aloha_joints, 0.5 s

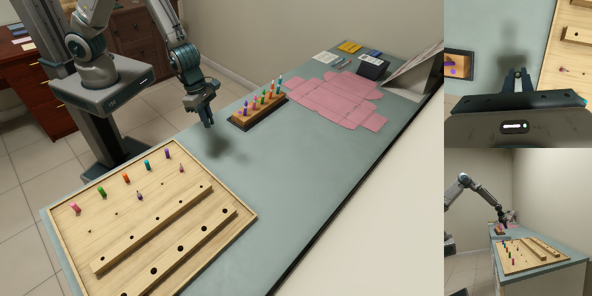R joints -15 34 -26 105 33 26 -27, 632 -48 131, 34 -3 -94, -9 -100 0, 12. Torso joints 517. Camera 942 -566 657, -30 61 -73, 89 46 2
[-0.262, 0.595, -0.452, 1.839, 0.568, 0.462, -0.464, 0.11, 0.517]

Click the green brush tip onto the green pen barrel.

[-0.429, 0.653, -0.430, 1.682, 0.534, 0.556, -0.456, 0.00, 0.517]
